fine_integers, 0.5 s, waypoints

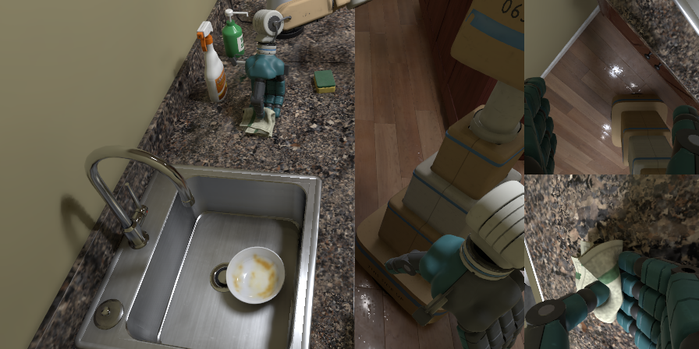R 509 -498 913, 35 26 -90, -72 -54 -44, 10, tips 0 -17 178, 43 19 183, 14 19 183, -14 19 183, -43 19 183. L 652 242 1037, 0 0 -100, 0 -100 0, 156, tips 0 97 180, 43 -93 183, 14 -93 183, -14 -93 183, -43 -93 183. Camera 974 258 1650, -32 -56 -77, -81 58 -8
50890,-49821,91266,-24333,12188,-2861,952,0,-1651,17822,4273,1880,18269,1424,1881,18269,-1424,1881,18269,-4273,1880,18269,65156,24160,103682,-31390,-12,27,15640,0,9662,18023,4273,-9339,18343,1424,-9339,18343,-1424,-9339,18343,-4273,-9339,18343

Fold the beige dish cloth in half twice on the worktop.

49062,-51206,91491,-27021,13504,-941,3376,0,-3282,18044,4273,2906,18351,1424,2907,18351,-1424,2907,18351,-4273,2906,18351,65181,24169,103663,-31390,-10,37,15640,0,9662,18023,4273,-9340,18342,1424,-9340,18342,-1424,-9340,18342,-4273,-9340,18342
